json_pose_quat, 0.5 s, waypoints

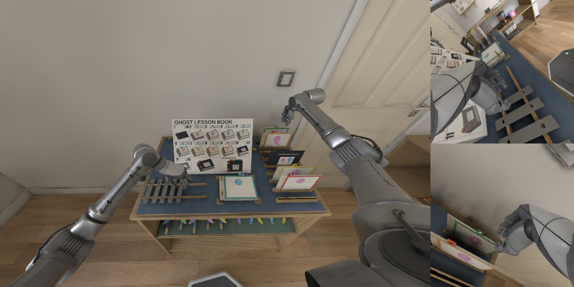R 781 -595 977, 0 0 -100, 98 -18 0, 19, tips 16 33 134, 24 68 136, 7 68 135, -11 69 131. L 546 70 855, 0 -1 -100, 18 98 -1, 29, tips 15 -28 134, 25 -73 135, 7 -73 135, -11 -44 71. Base. Head -12 41. Camera 139 -19 1465, 73 -15 -67, -20 -98 0
{"right": {"position": [0.781, -0.595, 0.977], "rotation": [0.000, 0.769, 0.639, 0.000], "gripper": 0.019, "thumb": [0.016, 0.033, 0.134], "index": [0.024, 0.068, 0.136], "middle": [0.007, 0.068, 0.135], "ring": [-0.011, 0.069, 0.131]}, "left": {"position": [0.546, 0.070, 0.855], "rotation": [0.001, -0.093, -0.996, 0.003], "gripper": 0.029, "thumb": [0.015, -0.028, 0.134], "index": [0.025, -0.073, 0.135], "middle": [0.007, -0.073, 0.135], "ring": [-0.011, -0.044, 0.071]}, "base": [0.000, 0.000, 0.000], "head": [-0.205, 0.724]}

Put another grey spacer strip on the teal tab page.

{"right": {"gripper": 0.018, "thumb": [0.016, 0.033, 0.135]}, "left": {"position": [0.545, 0.071, 0.825], "rotation": [0.000, -0.092, -0.996, 0.002], "gripper": 0.028, "thumb": [0.015, -0.029, 0.134]}}
